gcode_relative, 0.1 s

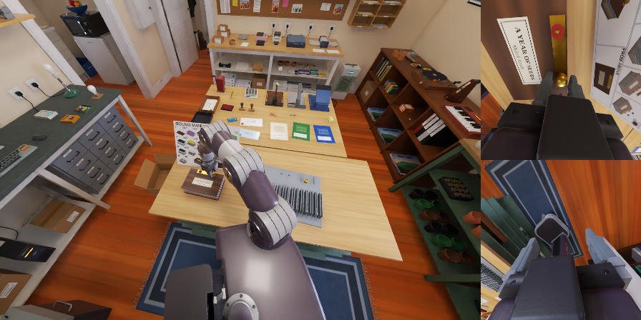R 254 -417 307, 1 -1 -100, -56 -83 0, 94. L -128 615 95, 0 0 -100, 61 80 0, 33. Base. Head 80 53. Camera -49 74 923, 10 59 -80, 99 -17 0

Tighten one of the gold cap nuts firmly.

T2 G91 G1 X0.2 Y-0.1 Z-0.4 A0.0 B0.0 C12.7 S33.0
